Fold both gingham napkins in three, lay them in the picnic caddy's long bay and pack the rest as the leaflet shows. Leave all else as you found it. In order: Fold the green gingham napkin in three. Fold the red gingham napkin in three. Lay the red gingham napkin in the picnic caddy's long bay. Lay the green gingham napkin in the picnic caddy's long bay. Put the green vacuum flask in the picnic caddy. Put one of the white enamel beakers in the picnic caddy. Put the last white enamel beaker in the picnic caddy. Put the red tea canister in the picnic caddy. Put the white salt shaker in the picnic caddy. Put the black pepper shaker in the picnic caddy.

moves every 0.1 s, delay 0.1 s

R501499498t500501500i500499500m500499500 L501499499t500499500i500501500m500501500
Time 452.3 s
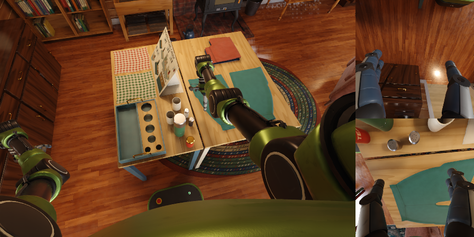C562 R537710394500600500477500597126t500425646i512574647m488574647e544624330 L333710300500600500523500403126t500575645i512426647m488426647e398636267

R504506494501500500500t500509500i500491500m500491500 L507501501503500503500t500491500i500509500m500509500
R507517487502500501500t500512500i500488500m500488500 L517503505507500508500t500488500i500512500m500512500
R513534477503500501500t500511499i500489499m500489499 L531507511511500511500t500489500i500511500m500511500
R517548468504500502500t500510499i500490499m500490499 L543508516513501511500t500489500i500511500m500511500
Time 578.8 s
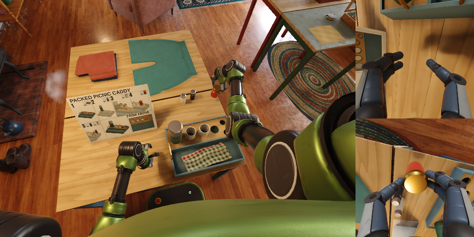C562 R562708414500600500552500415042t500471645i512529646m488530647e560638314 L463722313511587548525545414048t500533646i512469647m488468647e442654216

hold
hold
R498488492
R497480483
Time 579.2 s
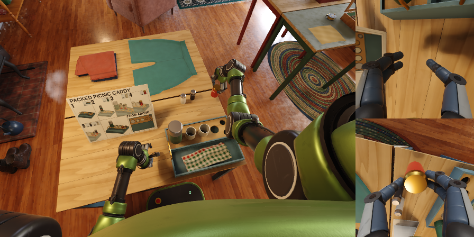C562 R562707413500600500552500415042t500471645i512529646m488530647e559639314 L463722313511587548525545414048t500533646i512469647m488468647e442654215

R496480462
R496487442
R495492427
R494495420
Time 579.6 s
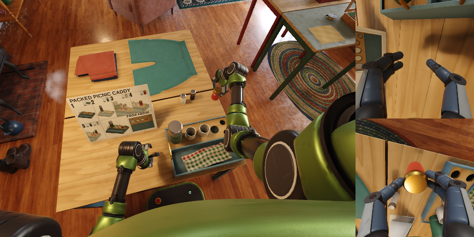C562 R561702399500600500552500415042t500471645i512529646m488530647e557648298 L463722313511587548525545414048t500533646i512469647m488468647e442654215

R493496417
R492498417
R491497418
R491498421
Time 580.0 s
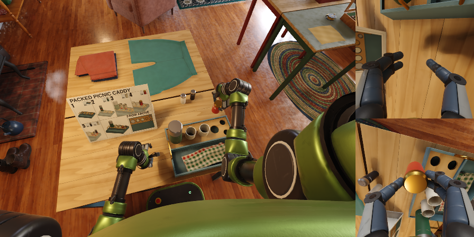C562 R559701373500600501552501415042t500471645i512529646m488530647e554655273 L463722313511587549525545414048t500533646i512469647m488468647e442654216

R492504431
R494513444
R496519463
R498521480
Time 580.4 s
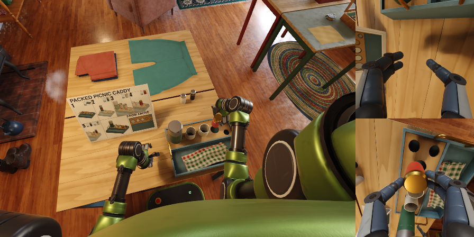C562 R557704355500600500552500415042t500471645i512529646m488530647e551656255 L463722313511587549525545414048t500533646i512469647m488468647e442654217

R499515492
hold
hold
hold
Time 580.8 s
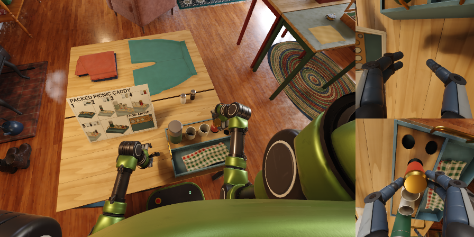C562 R557708353500600500552500415042t500471645i512529646m488530647e550656253 L463722313511587548525545414048t500533646i512469647m488468647e442654216

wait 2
R503502500
R504505501
R504507501
R503508500
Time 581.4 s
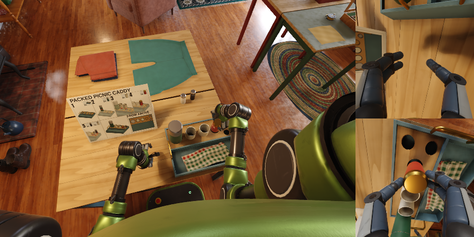C562 R557710353500600500552500415042t500471645i512529646m488530647e550656253 L463722313511587549525545414048t500533646i512469647m488468647e442654216

R501509499
R501511498
R500515498
R500518498
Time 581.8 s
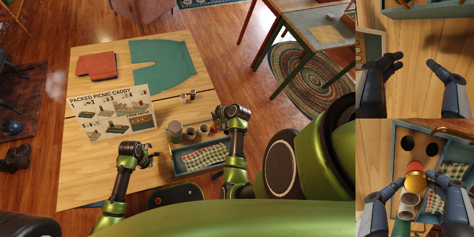C562 R558713353500600500552500415042t500471645i512529646m488530647e550656253 L463722313511587548525545414048t500533646i512469647m488468647e442654216

R500520498
R500519499
R500513499
R500507499
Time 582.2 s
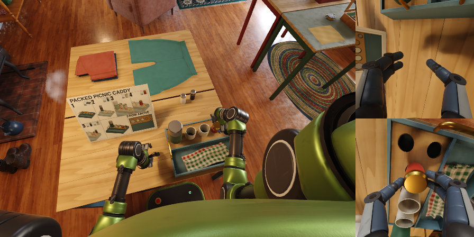C562 R558719353500600500552500415042t500471645i512529646m488530647e550656254 L463722313511587548525545414048t500533646i512469647m488468647e442654216

hold
hold
hold
Rt500512498i500490498m500489498
R500498498t500504499i500496499m500496499
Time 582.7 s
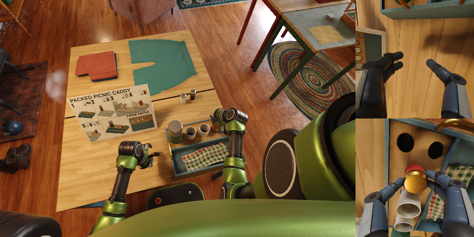C562 R558721353500600500552500415042t500471645i512529646m488530647e550656254 L463722313511587548525545414048t500533646i512469647m488468647e442654216

Rt500499500i500501500m500501500
Rt500498500i500502500m500502500
Rt500497500i500503500m500503500
Rt500497500i500504500m500504500
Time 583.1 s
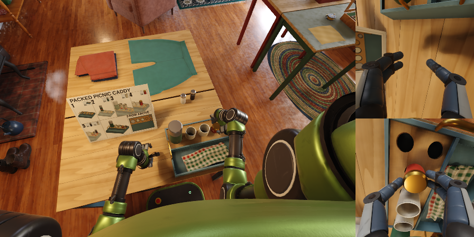C562 R558720353500600500552500415046t500468645i512531647m488532647e550656253 L463722313511587548525545414048t500533646i512469647m488468647e442654216

Rt500495500i500505500m500505500
hold
R500497499m500502500
R500487499
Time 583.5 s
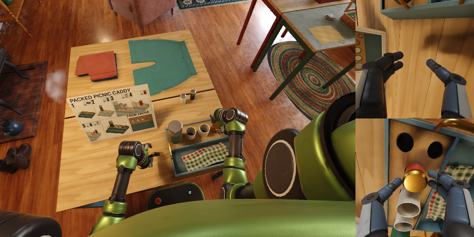C562 R558720353500600500552500415055t500463645i512536647m488536647e550656253 L463722313511587549525545414048t500533646i512469647m488468647e442654216

R498474501
R491464509
R483461519
R470470535
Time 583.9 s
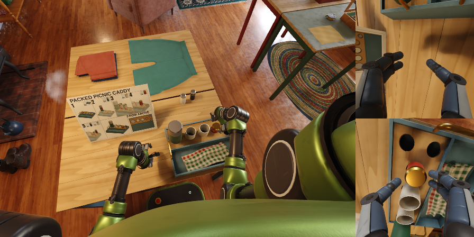C562 R556712354500600500552500415056t500463645i512536647m488536647e551656255 L463722313511587549525545414048t500533646i512469647m488468647e442654216

R458483548
R450494557
R447499561
R445500561
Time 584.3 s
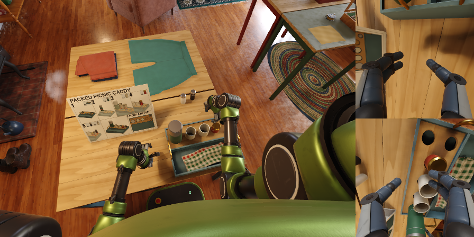C562 R544707369501600499552499415056t500463645i512536647m488536647e552655271 L463722313511587549525545414048t500533646i512469647m488468647e442654216

R445500561
R445499561
R446499562
R447500560
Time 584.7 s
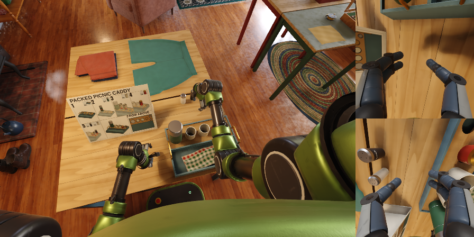C562 R527708389501600499552499415056t500463645i512536647m488536647e547650292 L463722313511587549525545414048t500533646i512469647m488468647e442654216

R451502555
R463509540
R477516524
R490515510
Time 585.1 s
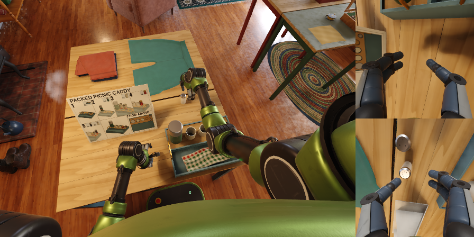C562 R512709406501600499552499415056t500463645i512536647m488536647e540642308 L463722313511587548525545414048t500533646i512469647m488468647e442654215

hold
R500503500
hold
hold
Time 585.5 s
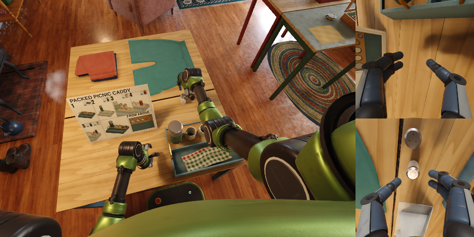C562 R510713408500600500552500415056t500463645i512536647m488536647e540641310 L463722313511587549525545414048t500533646i512469647m488468647e442654216

hold
hold
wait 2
R501499499
hold
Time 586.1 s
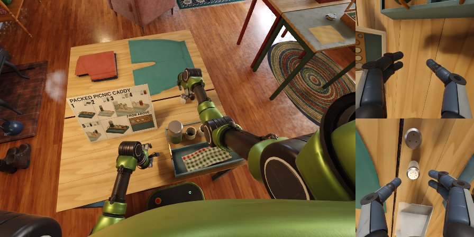C562 R511713408500600500552500415056t500463645i512536647m488536647e540641310 L463722313511587549525545414048t500533646i512469647m488468647e442654216

hold
R500509501
R500519502
R500525503
R500525502
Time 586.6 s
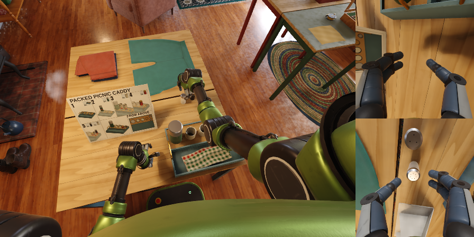C562 R511716408500600500552500415056t500463645i512536647m488536647e539639312 L463722313511587549525545414048t500533646i512469647m488468647e442654216

R501518500
R501509499
hold
hold
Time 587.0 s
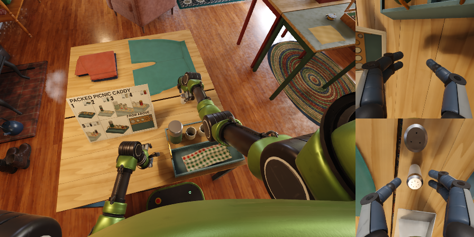C562 R511722409500600500552500415056t500463645i512536647m488536647e539638314 L463722313511587548525545414048t500533646i512469647m488468647e442654215

hold
hold
Rt500504500i500496500m500496500
Rt500505500i500495500m500495500
Ri500495500m500495500
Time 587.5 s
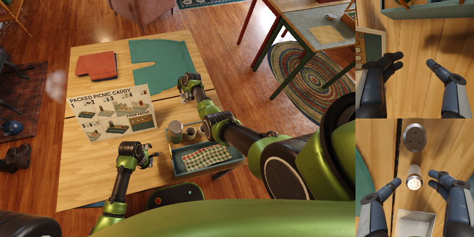C562 R511722409500600500552500415053t500464645i512535647m488535647e539638314 L463722313511587548525545414048t500533646i512469647m488468647e442654216

Rt500505500i500495500m500495500
Rt500505500i500495500m500495500
Ri500495500m500495500
Rt500504500i500495500m500495500
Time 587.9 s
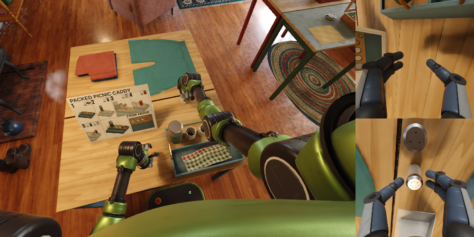C562 R511722409500600500552500415041t500470645i512529647m488529647e539638314 L463722313511587549525545414048t500533646i512469647m488468647e442654216

Rt500504500i500495500m500495500
Rt500504500i500495500m500495500
Rt500504500i500495500m500495500
Rt500504500i500495500m500495500
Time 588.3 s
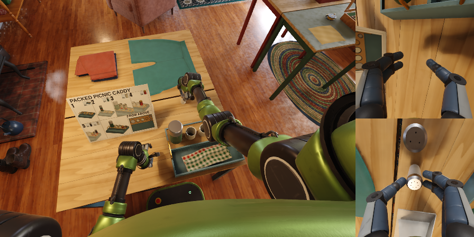C562 R511722409500600500552500415031t500475645i512523647m488523647e539638314 L463722313511587549525545414048t500533646i512469647m488468647e442654216

Rt500499500i500495500m500498500
Rt500499500i500495500m500500499
Rt500503499i500499499m500497499
Rt500510497i500497498m500493498
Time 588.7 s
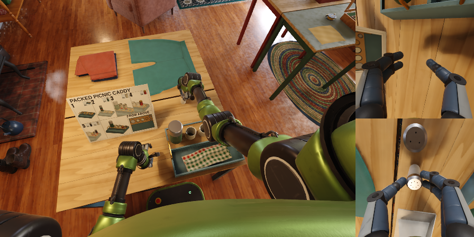C562 R511722409500600500552500415029t500474646i512519647m488521647e539638314 L463722313511587549525545414048t500533646i512469647m488468647e442654216

R500498499t500512497i500495498m500492498
R500497499t500510497
R500492499i500494498m500492498
R501486499i500493498m500491498
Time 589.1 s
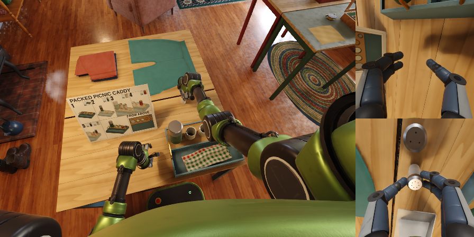C562 R511722409500600500552500415026t500477645i512519646m488521647e539638314 L463722313511587548525545414048t500533646i512469647m488468647e442654216

R501475499
R501466498m500490497
R501463498
R501467498t500510497i500492497m500489496
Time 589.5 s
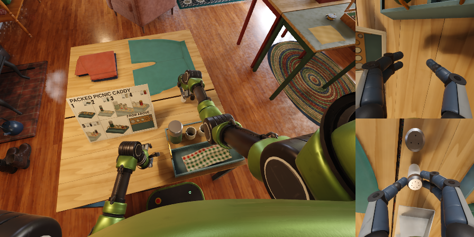C562 R511714409500600500552500415026t500477645i512519646m488521647e540640311 L463722313511587548525545414048t500533646i512469647m488468647e442654216

R501477499t500512496i500491497m500488496
hold
hold
hold
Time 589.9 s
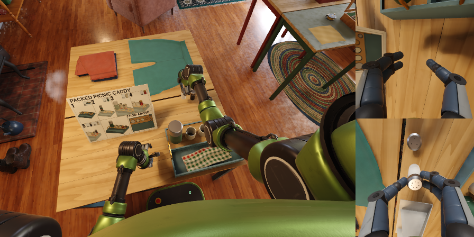C562 R511708409500600500552500415025t500477645i512519646m488521647e540641310 L463722313511587549525545414048t500533646i512469647m488468647e442654216

hold
R508492489500502500500
R518485477500505500500
R532480463500508500500
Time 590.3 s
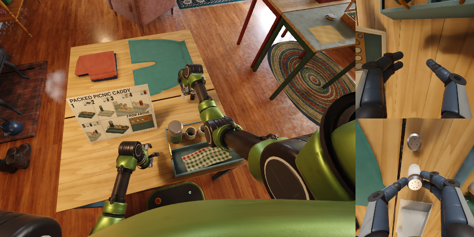C562 R512706407500600500551500414025t500477645i512519646m488521647e541643306 L463722313511587548525545414048t500533646i512469647m488468647e442654215

R542477452500511500500
R550477444500513500500
R553477439500513500500
R557477438499514500500
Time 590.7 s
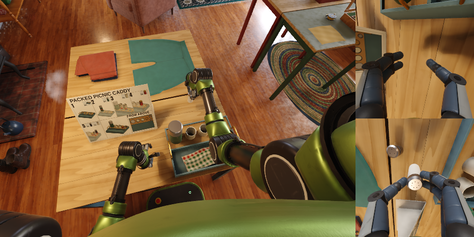C562 R525700393500600501541501409025t500477645i512519646m488521647e547651289 L463722313511587549525545414048t500533646i512469647m488468647e442654216

R560478440499514500500
R564479443499514500500
R567481446499514499500
R569487447499514499500
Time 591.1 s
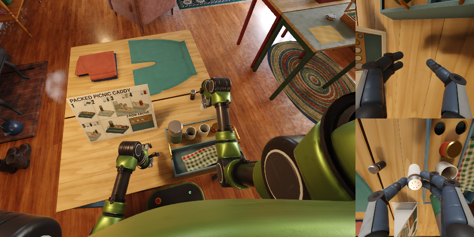C562 R544693374499600501526501404025t500477645i512519646m488521647e552655271 L463722313511587549525545414048t500533646i512469647m488468647e442654216

R568496447499514499500
R562510446499514500500
R554521446499513499500
R540531455499511499500
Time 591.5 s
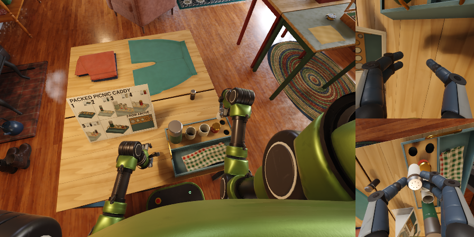C562 R565692358499600500511500401025t500477645i512519646m488521647e551656256 L463722313511587549525545414048t500533646i512469647m488468647e442654216

R527537467500508499500
R516536481
R508531490
R504521495
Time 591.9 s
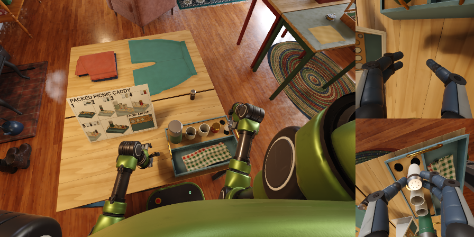C562 R574703348499600500503500400025t500477645i512519646m488521647e548655249 L463722313511587549525545414048t500533646i512469647m488468647e442654217

hold
hold
hold
hold
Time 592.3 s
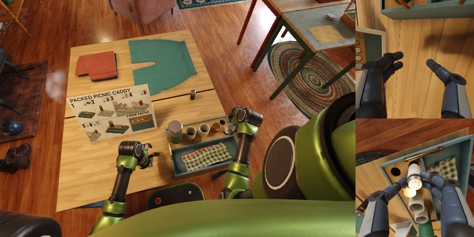C562 R575707347500600500502500400025t500477645i512519646m488521647e547655248 L463722313511587549525545414048t500533646i512469647m488468647e442654216

R501503499
R502506500
R502509500
R501510500
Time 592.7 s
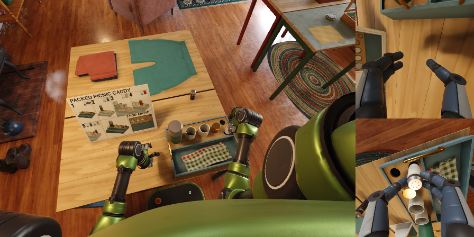C562 R575709347500600500502500400025t500477645i512519646m488521647e548655248 L463722313511587549525545414048t500533646i512469647m488468647e442654216

R500511499
R500512499
R500515499
R500519498
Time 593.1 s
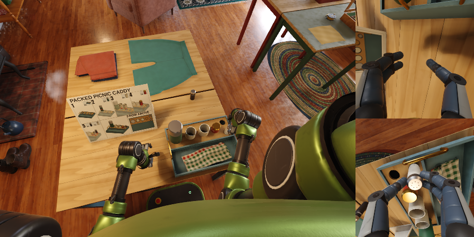C562 R575713347500600500502500400025t500477645i512519646m488521647e548655248 L463722313511587548525545414048t500533646i512469647m488468647e442654216

R500521499
R499521499
R499515499
Rt500511497m500487496
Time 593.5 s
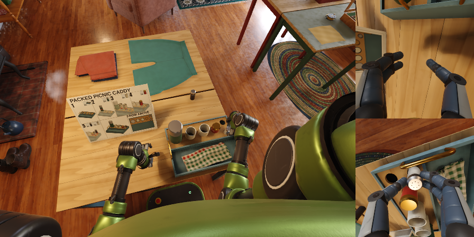C562 R575720347500600500502500400025t500477645i512519646m488521647e548655249 L463722313511587548525545414048t500533646i512469647m488468647e442654216

hold
hold
hold
R500500499t500506499i500496499m500494498
Rt500501500i500500501m500500501
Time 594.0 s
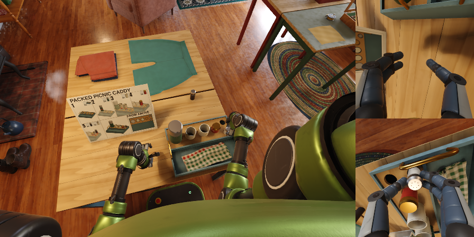C562 R575720348500600500502500400025t500477645i512519646m488520646e548655249 L463722313511587549525545414048t500533646i512469647m488468647e442654216

Rt500499500i500502500m500502500
Rt500498500i500503500m500503500
Rt500496499i500504499m500504499
Rt500494500i500507500m500506500
R500499499
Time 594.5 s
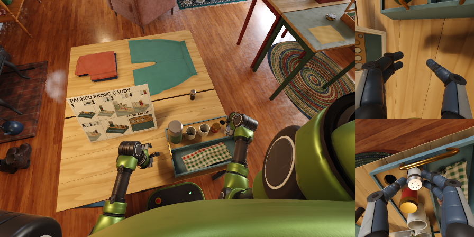C562 R575720347500600500502500400033t500473645i512522646m488524646e548655249 L463722313511587548525545414048t500533646i512469647m488468647e442654216

hold
R500497499t500500501i500503500
R500486499t500501500
R499474500
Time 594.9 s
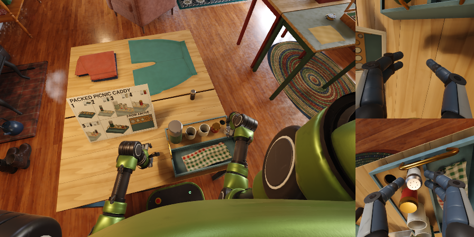C562 R575720347500600500502500400041t500470646i512528646m488528647e548655249 L463722313511587549525545414048t500533646i512469647m488468647e442654216

R494464508500499500500
R487462519500497500500
R475471536500494500500
R465484551500492500500
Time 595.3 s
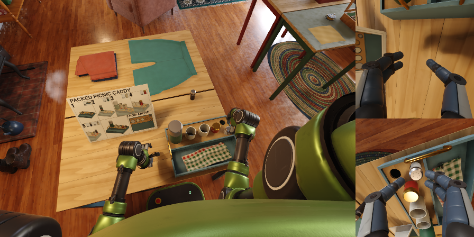C562 R573710351500600500504500400041t500471645i512529646m488528647e549656252 L463722313511587549525545414048t500533646i512469647m488468647e442654217

R457494562500490500500
R453498567500489500500
R452498567500489501500
R451498566500489501500
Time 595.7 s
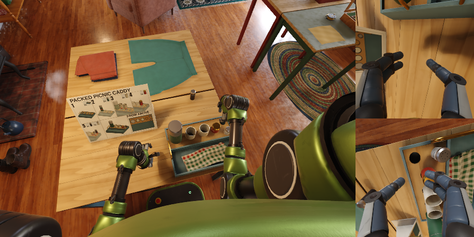C562 R560708370501600500515499401041t500471645i512529646m488528647e553655270 L463722313511587548525545414048t500533646i512469647m488468647e442654216

R451498565500489501500
R451500564501489501500
R452500566501489500500
R453501566501489500500
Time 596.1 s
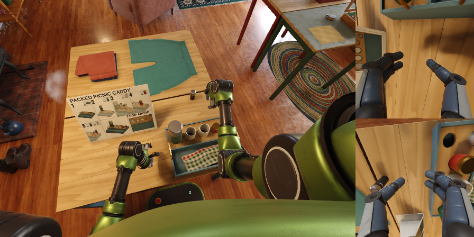C562 R544708391500600499527499404041t500471645i512529646m488528647e551651292 L463722313511587549525545414048t500533646i512469647m488468647e442654216

R455501565501489500500
R459503559501490501500
R469509542501493501500
R481514524
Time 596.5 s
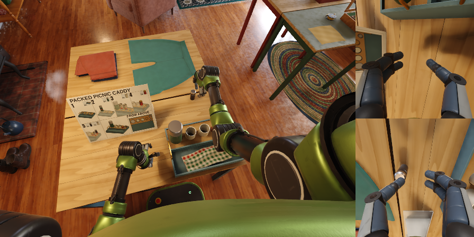C562 R530709412500600499538499408041t500471645i512529646m488528647e546639313 L463722313511587548525545414048t500533646i512469647m488468647e442654216

R492513510
hold
hold
hold
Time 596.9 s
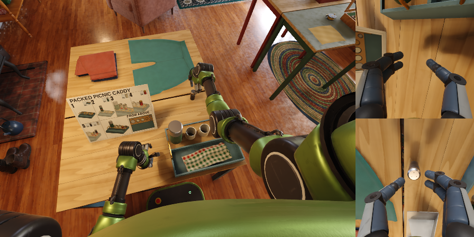C562 R527713416500600499540499408041t500471645i512529646m488528647e545636317 L463722313511587549525545414048t500533646i512469647m488468647e442654215

R500500499
hold
R500501499t500495500i500504500m500505500
R500509498t500491500i500508500m500509500
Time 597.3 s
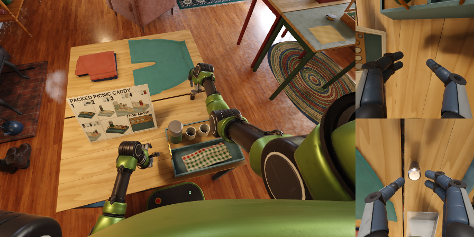C562 R527713416500600500540500408042t500470645i512529646m488529647e545636317 L463722313511587548525545414048t500533646i512469647m488468647e442654216

R501519497501499499500
R501525497
R500525498
R500517499
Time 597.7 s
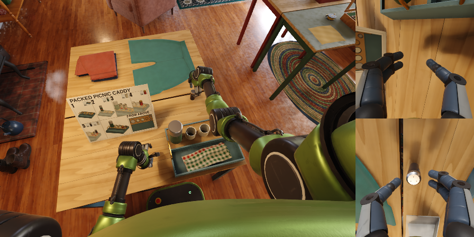C562 R527720416501600500541500409057t500462645i512536646m488537647e544635319 L463722313511587549525545414048t500533646i512469647m488468647e442654216

hold
R500503499
hold
hold
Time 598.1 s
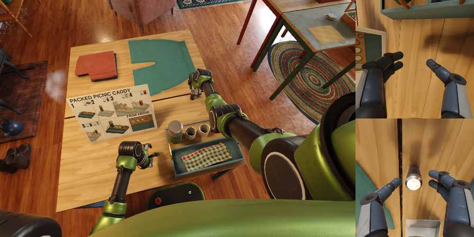C562 R527723416501600500541500409057t500462645i512536646m488537647e544634320 L463722313511587549525545414048t500533646i512469647m488468647e442654216

hold
Rt500504500i500496500m500496500
Rt500505500i500495500m500495500
Rt500505500m500495500
Rt500505500i500495500m500495500
Rt500505500i500495500m500495500
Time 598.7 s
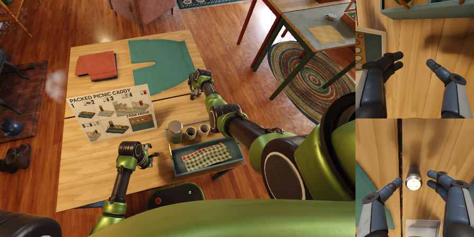C562 R527723416501600500541500409048t500467645i512532646m488532647e544634320 L463722313511587548525545414048t500533646i512469647m488468647e442654216

Rt500505500m500495500
Rt500505500i500495500m500494500
Rt500505500i500496500m500495500
Rt500505500i500496500m500495500
